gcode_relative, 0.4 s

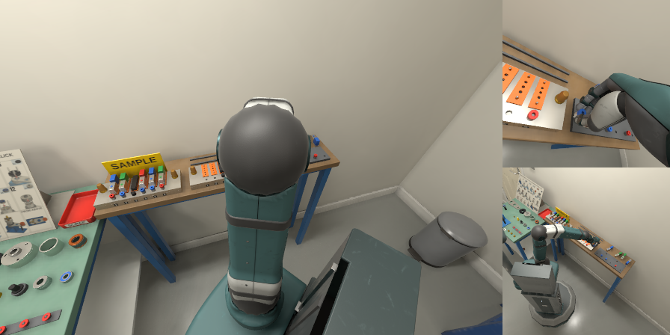R 308 -399 94, 0 0 -100, 50 -86 0, 7, tips 15 34 124, 24 56 126, 6 57 125. Base. Head -53 44. Camera -11 107 600, 43 -57 -69, -80 -60 0

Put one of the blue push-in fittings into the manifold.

G91 G1 X44.2 Y70.5 Z-5.0 A0.1 B0.3 C10.1 S0.0
